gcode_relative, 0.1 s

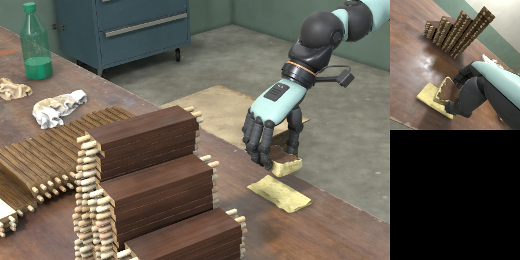R 424 -62 79, 1 -1 -100, 96 -26 1, 41, tips 15 17 124, 23 74 125, 5 73 125, -13 68 122, -32 68 110. Base. Camera 1311 494 638, -69 -58 -43, -63 78 -4

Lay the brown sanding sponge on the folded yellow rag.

G91 G1 X0.2 Y0.7 Z0.2 A-0.1 B0.1 C0.2 S25.9
